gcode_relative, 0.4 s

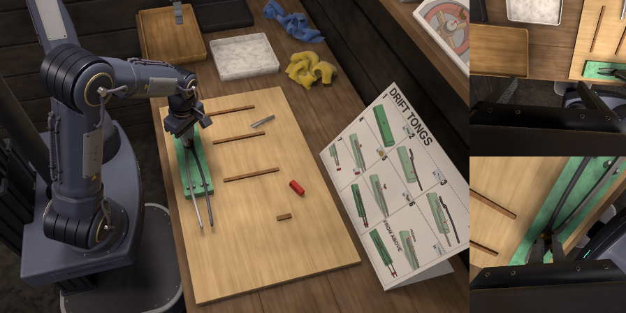R 337 47 71, 0 0 -100, -79 -61 0, 13. L 378 361 288, 0 0 -100, 0 -100 0, 110. Base. Camera 295 -640 927, 15 56 -81, 97 -25 1

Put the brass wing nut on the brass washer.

T1 G91 G1 X0.5 Y-0.2 Z-0.2 A0.0 B-0.1 C-50.5 S0.4
T2 G91 G1 X0.3 Y0.0 Z-0.1
